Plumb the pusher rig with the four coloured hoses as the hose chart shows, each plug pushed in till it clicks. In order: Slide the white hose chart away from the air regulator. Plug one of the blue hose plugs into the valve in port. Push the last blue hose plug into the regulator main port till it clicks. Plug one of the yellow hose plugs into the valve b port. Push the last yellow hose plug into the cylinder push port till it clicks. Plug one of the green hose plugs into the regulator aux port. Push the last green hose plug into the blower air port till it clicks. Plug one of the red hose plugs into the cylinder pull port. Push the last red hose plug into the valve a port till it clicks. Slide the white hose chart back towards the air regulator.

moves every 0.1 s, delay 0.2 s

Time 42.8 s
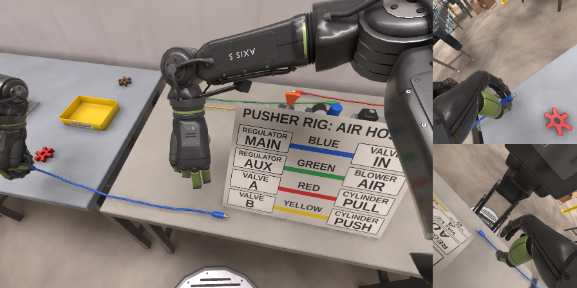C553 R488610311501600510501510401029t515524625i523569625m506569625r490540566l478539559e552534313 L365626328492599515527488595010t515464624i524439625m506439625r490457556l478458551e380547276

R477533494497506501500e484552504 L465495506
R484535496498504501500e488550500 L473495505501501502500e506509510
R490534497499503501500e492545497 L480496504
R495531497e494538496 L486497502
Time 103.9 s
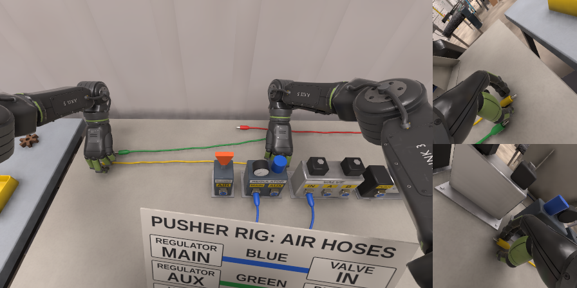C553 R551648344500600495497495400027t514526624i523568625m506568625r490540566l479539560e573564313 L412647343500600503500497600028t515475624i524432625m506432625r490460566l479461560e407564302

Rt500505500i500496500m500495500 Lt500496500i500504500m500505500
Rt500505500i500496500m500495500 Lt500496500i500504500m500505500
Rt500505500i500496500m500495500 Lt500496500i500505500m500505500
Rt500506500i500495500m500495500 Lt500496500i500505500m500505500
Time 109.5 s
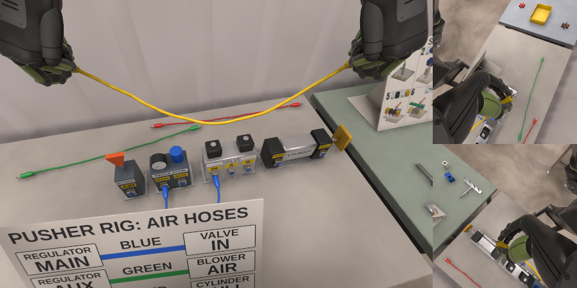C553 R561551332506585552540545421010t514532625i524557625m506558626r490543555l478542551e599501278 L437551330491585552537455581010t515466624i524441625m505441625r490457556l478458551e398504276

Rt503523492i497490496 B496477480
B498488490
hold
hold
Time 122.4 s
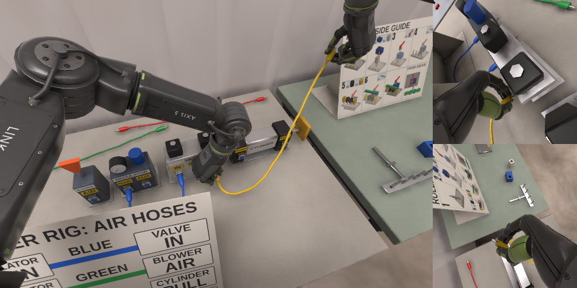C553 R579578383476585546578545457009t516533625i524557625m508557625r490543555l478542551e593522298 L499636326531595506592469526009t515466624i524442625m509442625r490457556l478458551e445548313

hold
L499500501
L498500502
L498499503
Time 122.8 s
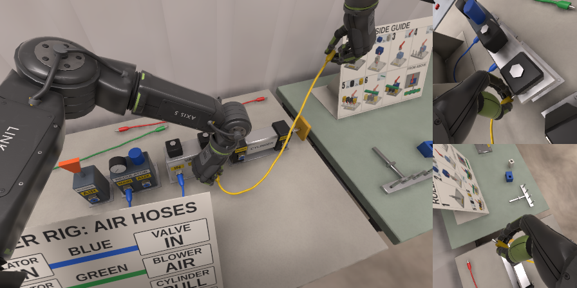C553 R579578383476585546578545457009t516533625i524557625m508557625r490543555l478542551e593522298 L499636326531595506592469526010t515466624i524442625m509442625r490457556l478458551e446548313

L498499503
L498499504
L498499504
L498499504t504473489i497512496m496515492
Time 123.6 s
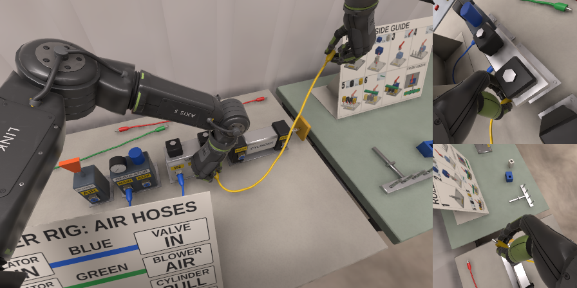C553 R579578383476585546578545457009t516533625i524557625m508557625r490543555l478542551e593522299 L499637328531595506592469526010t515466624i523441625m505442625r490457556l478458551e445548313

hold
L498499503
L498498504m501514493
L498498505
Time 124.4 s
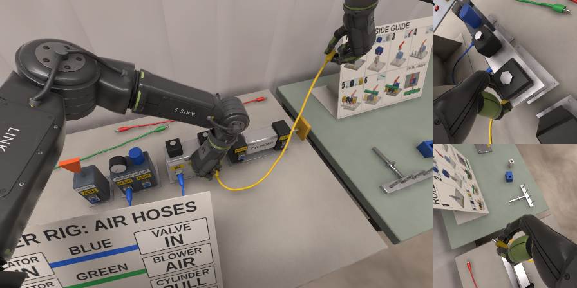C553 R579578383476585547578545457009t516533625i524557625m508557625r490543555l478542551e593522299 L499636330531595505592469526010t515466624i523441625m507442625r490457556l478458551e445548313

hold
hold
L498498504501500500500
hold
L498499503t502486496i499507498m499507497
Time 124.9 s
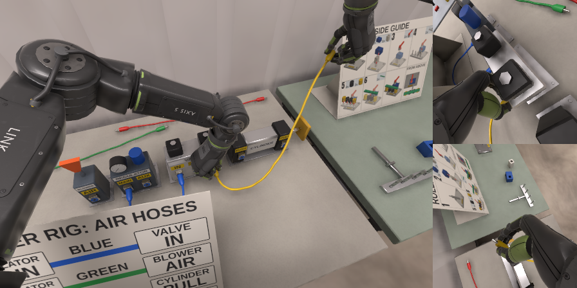C553 R579578383476585546578545457009t516533625i524557625m508557625r490543555l478542551e593522299 L499636330531595505592469526010t515466624i523441625m507442625r490457556l478458551e445548313

L499499500t499500500i500501500m500501500
L499499498t500502500i500498500m500498500
Lt500504500i500496500m500496500
L500499496t500504500i500495500m500496500
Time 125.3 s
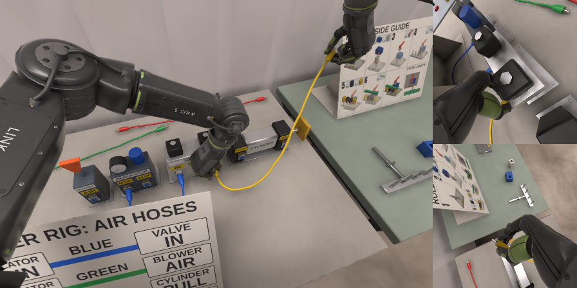C553 R579578383476585546578545457009t516533625i524557625m508557625r490543555l478542551e593522299 L499636329530595506592469526013t515468625i523440626m507441625r490457556l478458551e445548313

L501500492m500497500
Rt504529488i497487495m497485492 L502500489i500498500m500498500
L502501489m500498500r500501502l500501501
L502500492r500502506l501502505
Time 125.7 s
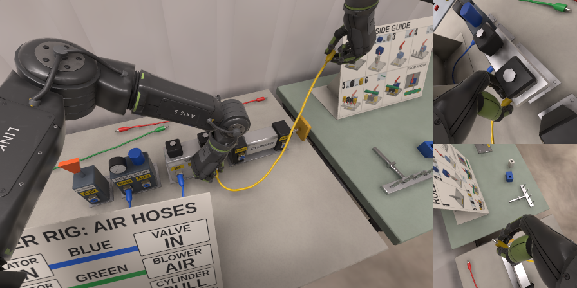C553 R579578382476585546578545457009t516533625i524557625m508557625r490543555l478542551e593522298 L499637327530595506592469525021t515472625i523435626m507437625r490457556l478458551e445548313

L500500495r500502504l500502504
Lt500499500r500502506
Rm499486493 L499499499m499500500r500501505l501502503
Lt500494500i500505500m499505500r500501505l501500505
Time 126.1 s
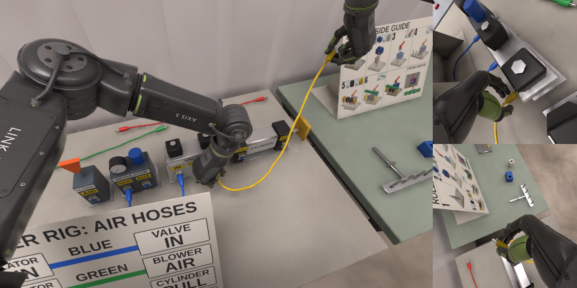C553 R579578383476585546578545457009t516533625i524557625m507557625r490543555l478542551e593522298 L500637325530595506592469525022t515472625i523435626m507435625r490459561l478461555e446548313

Lt500494500r500500503l501500504
Lt500494500i500506500m500505500
Lt500500499i500506500m500505500
Li500502500m500505500
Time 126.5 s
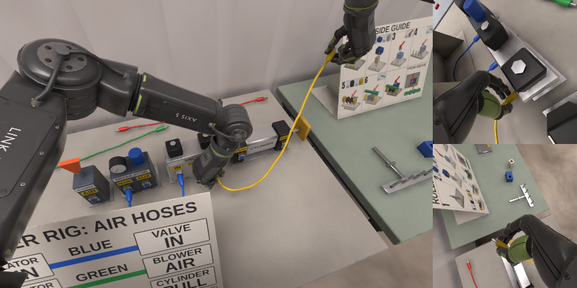C553 R579578383476585546578545457009t516533625i524557625m508557625r490543555l478542551e593522298 L500637325531595506592469525012t515467625i523440626m506440625r490460566l479461559e446548313

Li500501499m500505500
Lm500505500
Li500502499m500503500
Lt501490498i499507499m500503498r500500499l500500499
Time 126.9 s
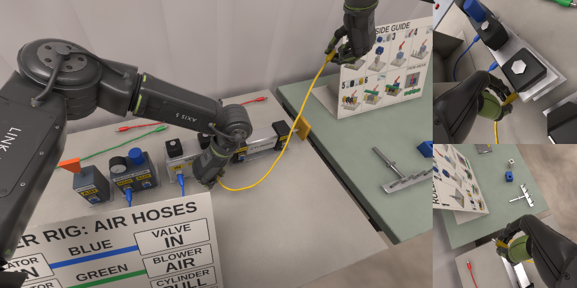C553 R579578383476585546578545457009t516533625i524557625m508557625r490543555l478542551e593522298 L500637325530595506592469525010t514469624i524441625m506446626r490460566l479461559e446548313

Lt502484495i499510497m500506496r500500497l501500497
Rt502529488i497487494m497485493 L499499501t502487497i499508498m500504497
L498498504t502484496i498509497m499506497r500500497
L497498507t503482494i498511496m499507496r500500497l501500497
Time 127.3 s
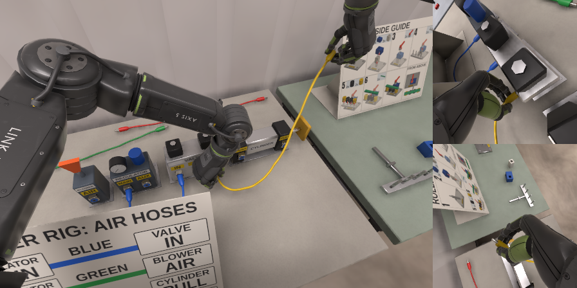C553 R579578383476585546578545457009t516533625i524557625m507557626r490543555l478542551e593522298 L500637325530595506592469525007t514467624i524442626m507447625r490460564l479461557e446548313

Rm500487493 L496498510t503479492i498513495m499509495
L495497512t504476491i498515495m499511495r500500497
L495497514t505474490i497516494m499512494r500500497l500500498
L495497515t506473488i496517493m499513493
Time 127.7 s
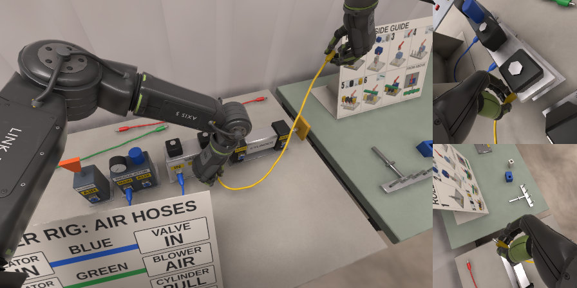C553 R579578383476585547578545457009t515533625i524557625m505557626r490543555l478542551e593522300 L499637327531595504592469525006t512466624i525442626m505447625r490460560l480461554e445549314

L495497515t507472488m500514492r500499497l500499498
L496497512
hold
hold
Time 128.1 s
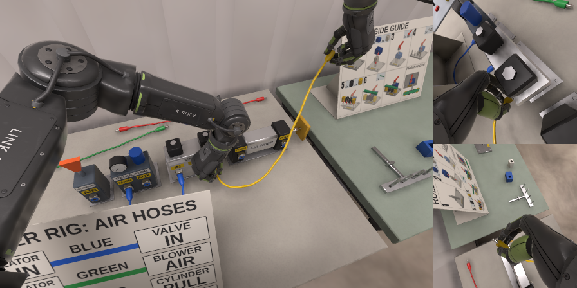C553 R579578383476585547578545457009t515533625i524557625m505557626r490543555l478542551e592522300 L499637328531595504592469525006t511465624i523442626m508446626r490460558l479460552e445549314

Lt507471488i497518493m496515492r500499499l500499499
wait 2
L497497512t506474490i497515494m496513493r499499500l500500501
L497497510t505487496i498506497m497504497r499500503l501501502
L498497506t504502500i500495499m500491499r499499506l500501505
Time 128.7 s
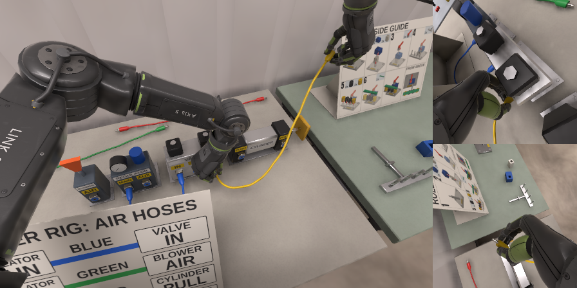C553 R579578383476585547578545457009t515533625i524557625m505557626r490543555l478542551e593522300 L499637328531595504592469525006t511466624i524443626m508446626r490459557l479459551e445549314

L498498502t505508501i500491500m501487500r500501507l500501507
L498499498t506509501i500492499m501487500r500500504l500501506
Rt502528488i497486494 L500499491t503507500i500494499r500500502
L501499491t501502500i500498500m501498500r500500502
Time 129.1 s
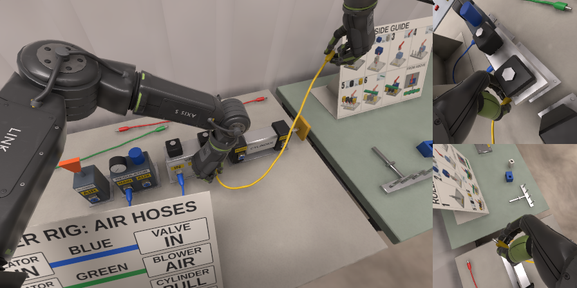C553 R579578383476585546578545457009t515533625i524557625m505557626r490543555l478542551e593522299 L499637328531595506592469526019t514470624i524436626m506436625r490459563l478460557e445548313

L501498493t499500500i500500501m500501500
R500501494500499500500 L500496496t499499500i500501500
R500506490499498501500 L499492499r500501501
R501512483499496501500 L499485500500499500500
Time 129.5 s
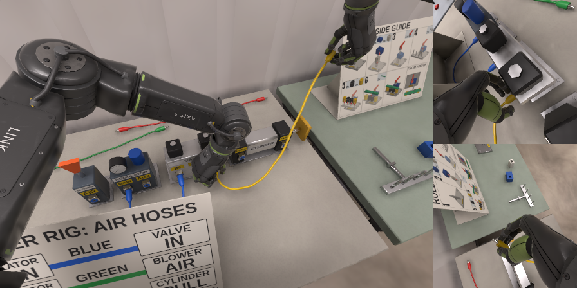C553 R579578382476585546578545457009t515533625i523557625m505557626r490543555l478542551e594522298 L500636326530595506592469525027t515474624i524432626m506432625r490459565l479461559e445548313

R502517475498494501500 L500479499501498500500
R504524466497493502500 L500472499501498500500
R503528461497492502500 L499467499501498500500
R499530460497490501500e528518481 L495465499501497500500e494478497
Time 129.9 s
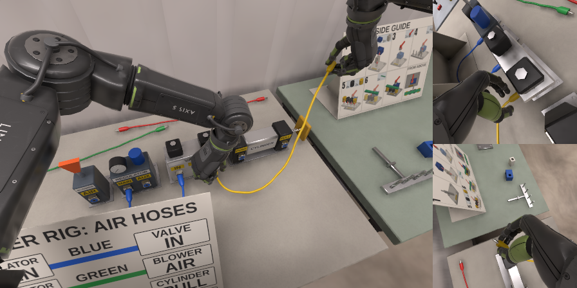C553 R580585374472586542580545461009t515533625i523557625m505557626r490543555l478542551e604524291 L500630325530595507591469527026t515474624i524433625m506433625r490460566l479461559e444543312

R494529463496489501500e523519485 L490466499500496500500e490477495
R485527466495489501500 L483466498500494499500
R475525470495489500500 L475467496501492498500
R466522474495488499500 L466468494501490498500
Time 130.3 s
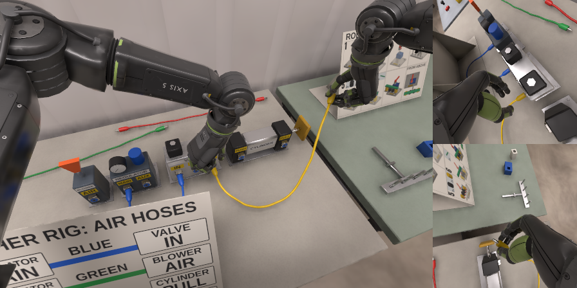C553 R578599357464587533584546472009t515533625i523557625m505557626r490543555l478542551e613531285 L497615326530595510590468531026t515474624i524433625m506433625r490460566l479461559e438533310

R458520477495487499500 L461468493501489498500
R455519479495487499500 L459469492501489497500
R455518479495487499500e477500522 L459469492502488497500
R454518479495486498500t501528489 L458469492502488497500
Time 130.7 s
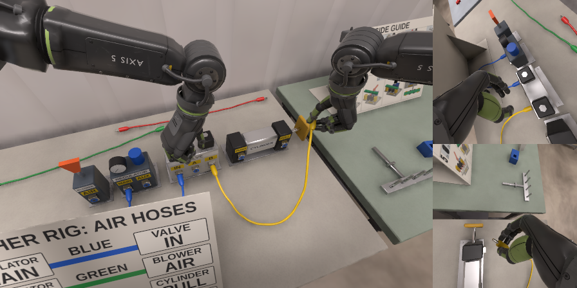C553 R560610345460590518589543486009t514533625i523557625m505557626r490543555l478542551e609532290 L480599323532593518581464545026t515474624i524433625m506433625r490460566l479461559e420525303

R454519479495486498500 L458469492501488498500
R456521480496486497500 L457469491501488498500
R459523482496486497500 L457469492502488498500e463493466
R465526483497486497500 L459469492502488498500e466495465
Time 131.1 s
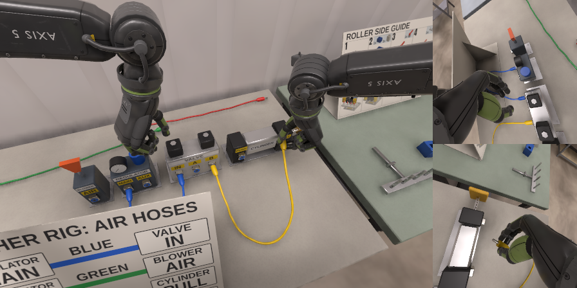C553 R540620335461592503592539503009t513533625i523557625m505558626r490543555l478542551e596534301 L462585320532591526570459558026t515474624i524433625m506433625r490460566l479461559e400520290

R472528485499486496500 L461470492502488498500e471499467
R480527488500487496500 L467474493502490499500
R487523491500489497500 L473479494502492499500
R493517493501492498500 L482485496501494500500
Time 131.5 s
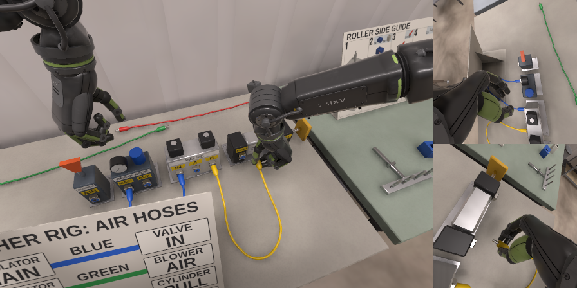C553 R528630329467594493592534519009t513533625i523557625m505558626r490543555l478542551e583540309 L446574318530589534559455567026t515474624i524433625m506433625r490460566l479461559e387519275

R496511496501495499500 L490490497500497500500
R499505498 L497495499500499500500
L500498499
hold
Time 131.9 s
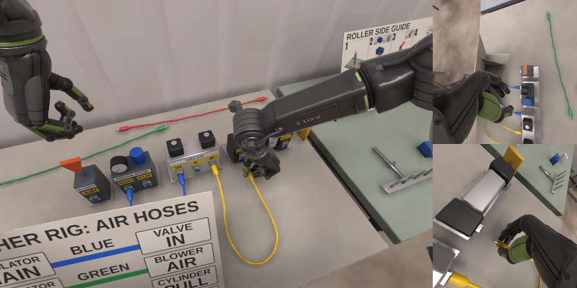C553 R525637327470595490590531529009t513533625i523557625m505558626r490543555l478542551e579543311 L439568317529588537553453571026t515474624i524433625m506433625r490460566l479461559e384520271

hold
hold
Rt504528489m500486493
R503499500 L503499499
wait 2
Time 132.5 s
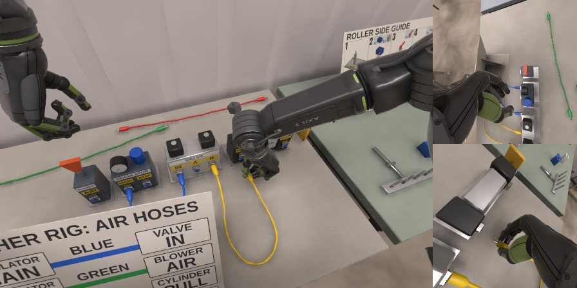C553 R525638327470595490590531529009t513533625i523557625m506558626r490543555l478542551e579543311 L439568317528588537553453571026t515474624i524433625m506433625r490460566l479461559e384520271

hold
hold
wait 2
R500500502499500499500
R500500507
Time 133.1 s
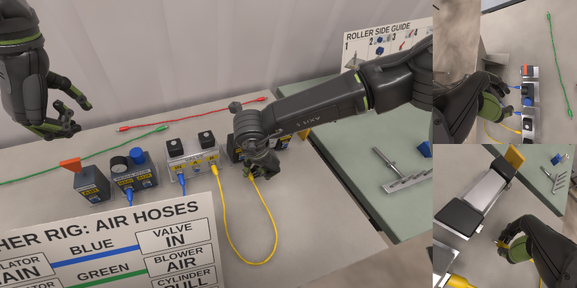C553 R526638327470595490590531529009t514533625i523557625m506558626r490543555l478542551e579543311 L439568317528588537553453571026t515474624i524433625m506433625r490460566l479461559e384520271

R499500511498501499500
R498500514496502499500
R498500512
R498499509498500500500e493500502
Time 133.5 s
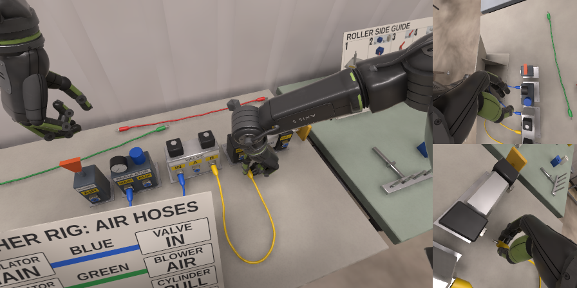C553 R525638331472595488591530527009t514533625i523557625m506558626r490543555l478542551e577544312 L439568317528588537553453571026t515474624i524433625m506433625r490460566l479461559e384520271

R500499504499500500500 L502498498
hold
hold
hold
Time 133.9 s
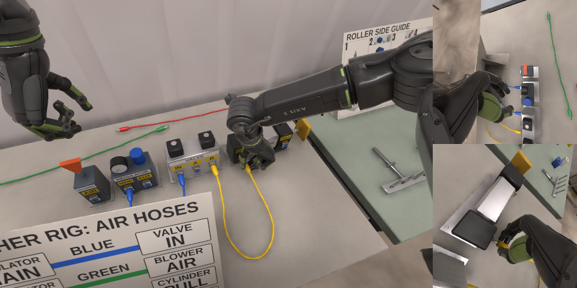C553 R525639334472595485592531526009t514533625i523557625m506558626r490543555l478542551e575544312 L439568317528588537553453571026t515474624i524433625m506433625r490460566l479461559e384520271

hold
hold
R500499501
R500499502
R499499502
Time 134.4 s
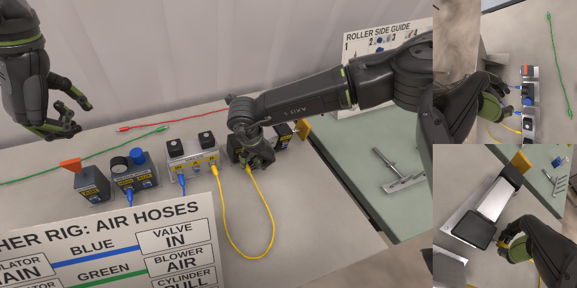C553 R525639334472595485592531526009t514533625i523557625m506558626r490543555l478542551e575544312 L439568317528588537553453571026t515474624i524433625m506433625r490460566l479461559e384520271

R499499503
R499499503
R499499503
R500499502
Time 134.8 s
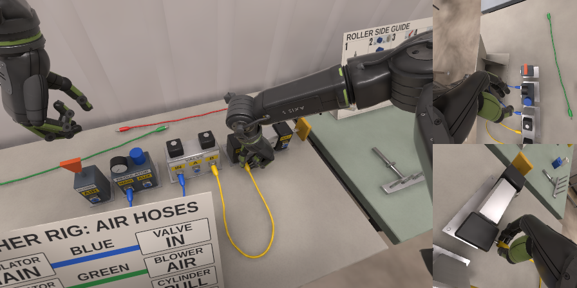C553 R524638336472595485592531526009t513533625i523557625m506558626r490543555l478542551e574545313 L439568317528588537553453571026t515474624i524433625m506433625r490460566l479461559e384520271

hold
hold
hold
R499499502t505528488m499485492
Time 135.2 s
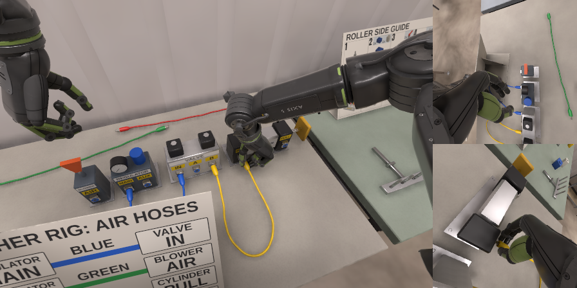C553 R524638337472595485591531526009t513533625i523557625m506558626r490543555l478542551e574545313 L439568317528588537553453571026t515474624i524433625m506433625r490460566l479461559e384520271

R498498504
R498498504
R498498505
R498498505
R499499503
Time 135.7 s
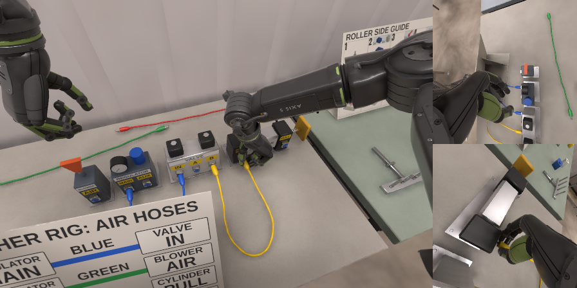C553 R523638338472595485592531526009t512533624i523557625m504558625r490543555l478542551e573545314 L439568317528588537553453571026t515474624i524433625m506433625r490460566l479461559e384520272

hold
R499498502
hold
hold
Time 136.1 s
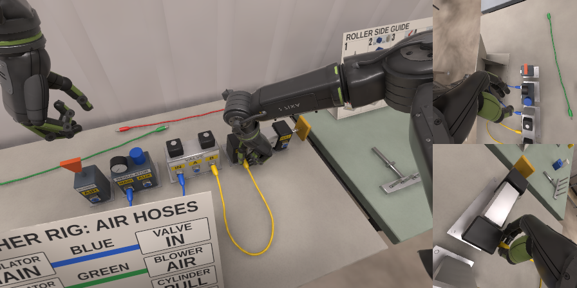C553 R523638339472595485592531526009t512533624i523557625m504558625r490543555l478542551e573545314 L439568317528588537553453571026t515474624i524433625m506433625r490460566l479461559e384520272

hold
R500499500t503515496i499493498m501492497
R501499499t501500500i500499500m500499500
R501499499t500498500i500502500m500502500
R501500498t500496500i500504500m499504500
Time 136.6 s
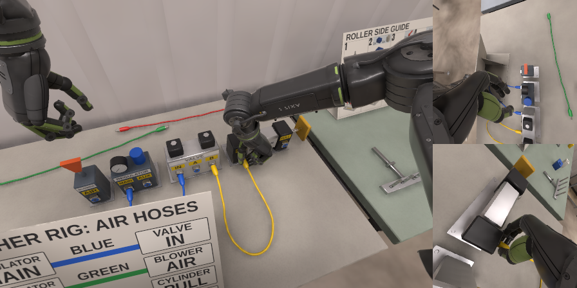C553 R523638338472595485592531526011t513532625i523557625m504558626r490543555l478542551e573545313 L439568317528588537553453571026t515474624i524433625m506433625r490460566l479461559e384520271

R502500494t501496500i500506500m500506500r500499502l500499501
R504500489t502497499i500506500m501506499r501496504l501498505
R505500487t502500499i501504500m502503499r500499505l500499504
R504500488t501501500m502501500r500499503l501498504
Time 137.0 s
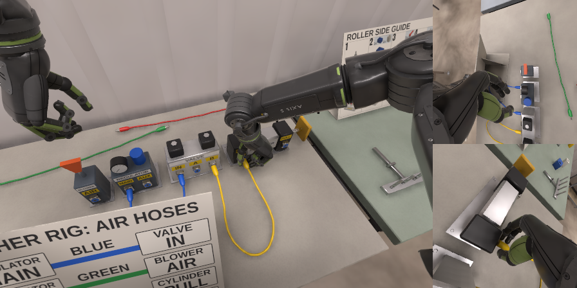C553 R524638336472595485592531526021t513527624i523563625m504564626r490542557l478540552e575545313 L439568317528588537553453571026t515474624i524433625m506433625r490460566l479461559e384520271

R503500493r500501505l501499504 L501499499
Rl501499504
Rt501501500
Rt501505500i500496500m500495500r500499503l500500502
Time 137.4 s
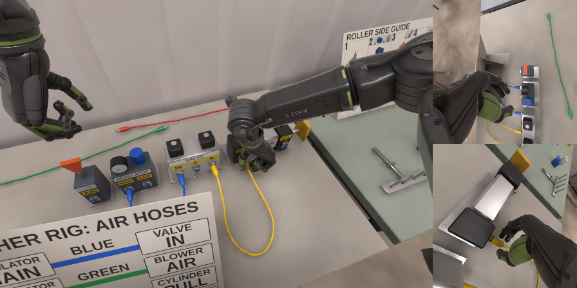C553 R525639333472595486591531526022t514528624i524565625m506565626r490541563l479539558e576545312 L439568317528588537553453571026t515474624i524433625m506433625r490460566l479461559e384520271

hold
Rt500505500i500496500m500494500
Rt500502500i500496500m500494500
Rt500499500i500496501m500494500
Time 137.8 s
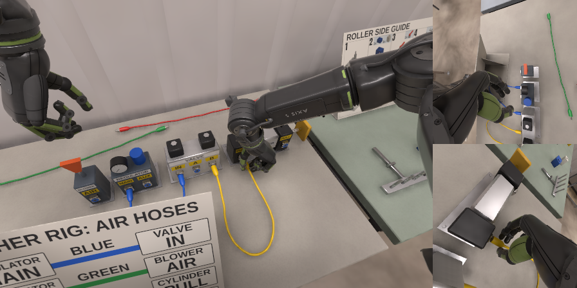C553 R525639333472595485592531526013t515532625i524561625m506560626r490540566l479539560e576545312 L439568317528588537553453571026t515474624i524433625m506433625r490460566l479461559e384520271

Ri500496500m500494499
R501499499i500499500m500494500
Rm500494499
Rm500494500
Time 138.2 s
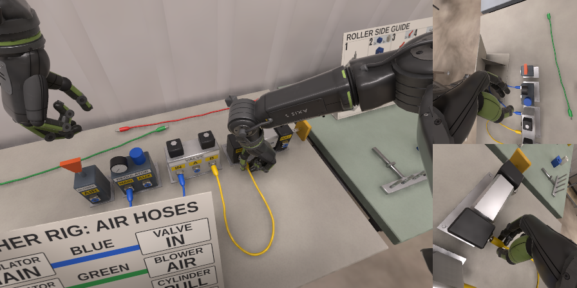C553 R525639333472595485592531526010t515530625i524558626m506554626r490540566l479539560e576545312 L439568317528588537553453571026t515474624i524433625m506433625r490460566l479461559e384520271

Rt500504499i500498499m500498498
Rt501515496i499493498m500494496r500500498l500501499
Rt502525492i498488496m499489493r500500497l501500497
Rt503527490i497488496m499487493
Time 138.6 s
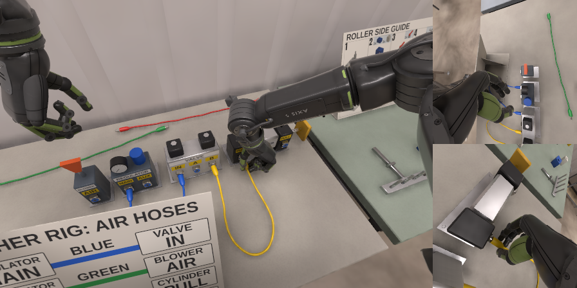C553 R525639333472595485591531526007t515532624i524556625m506552626r490540565l479539559e576545312 L439568317528588537553453571026t515474624i524433625m506433625r490460566l479461559e384520271

Rt502521493i498491497m499489495r500500497l501501497
R501499500t502521493r500500497l501500497
R500499503t502525491i498489496m497488494
R498498506t503528489i497487495m497486493r500500497l500500498
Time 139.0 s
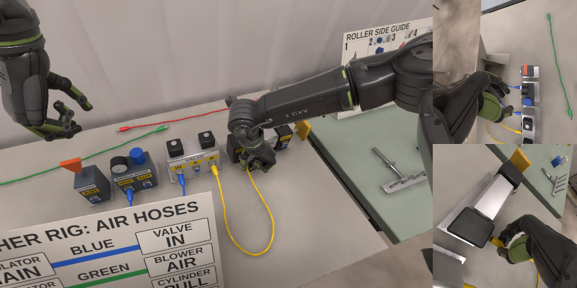C553 R525639333472595485591531526006t515532625i524556625m508551626r490540562l479540556e576545313 L439568317528588537553453571026t515474624i524433625m506433625r490460566l479461559e384520271

R497497509t504531487i497486494m497485491l500500498
R496497511r500501497l500500498
R495497513i496486494l500501498
R495497514i496486494m498485491
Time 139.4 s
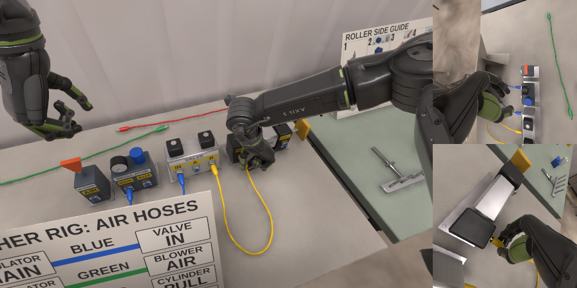C553 R524639335473595484592531526005t514532625i525555625m506551626r490540559l479539553e574545314 L439568317528588537553453570026t515474624i524433625m506433625r490460566l479461559e384520272

R495496514t505531487r499501498
R495496512
Rr499501499l500501499
hold
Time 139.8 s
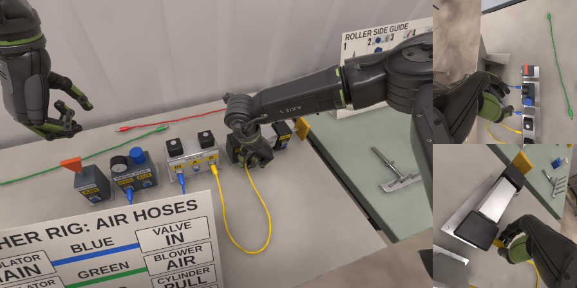C553 R524639336473595483592530526005t513533624i523555625m507551626r490541557l479540552e573546314 L439568317528588537553453570026t515474624i524433625m506433625r490460566l479461559e383520273

hold
R496497511r500501500
R496497509t504523492i498491497m499492495r500500501l500500501
R497497507t503507497i500503499m500505498r500499506l501499503
R498498504t502496500i501510500m500514499l500499505
R500498501t503493500i501511499m500515499l500499504
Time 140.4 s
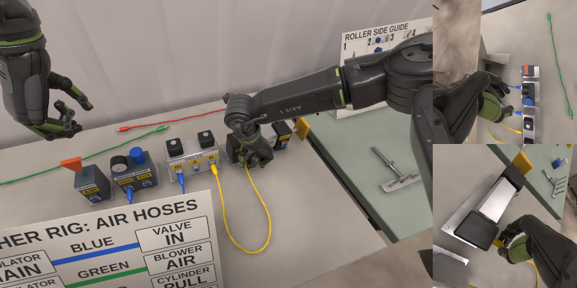C553 R524639336473595484592531526006t513533624i523556626m507552626r490542557l478541552e574545314 L439568317528588537553453570026t515474624i524433625m506433625r490460566l479461559e383520273

R502499496t504492501i500509500m499513500r500500502
R503500492t501495500i500504500m500505500r500500502l500500502
R503498492t500499500i500500501m500500501r500500502
R503494495i500499500r500500502 L501498498
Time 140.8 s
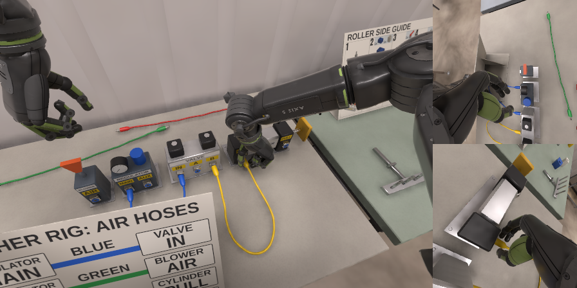C553 R524639335472595485592531526026t515527624i524568625m506568625r490541563l478540556e576545312 L439569317529589537553453571026t515474624i524433625m506433625r490460566l479461559e384520271

R501489498501500500500r500500502l501500501 L500498500
R500480500502500501500m500499500 L499498502500499500500
R499472500502501502500l501500501 L499498503
R499463500502503503500l500499501e509476493 L499497504
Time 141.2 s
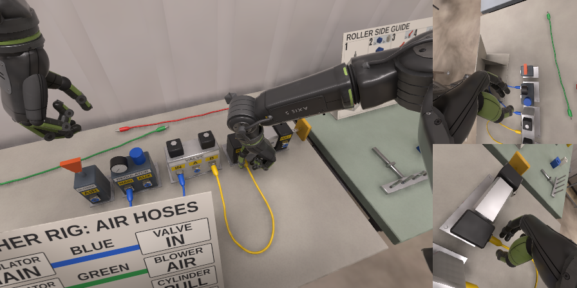C553 R524635334472595487591531526025t515526624i524567625m506567626r490541565l478540558e577542312 L439568317528588537553453571026t515474624i524433625m506433625r490460566l479461559e384520271

R500455500502506503500t500498500i500502500m500502499r500499501 L498496504501499500500t500502500i500498500m500498500
R501450500501509504500 L497496504
R502448501500511505500m500502500l501500501 L497496505500499501500
R506452501500514505500 L498496506500499501500
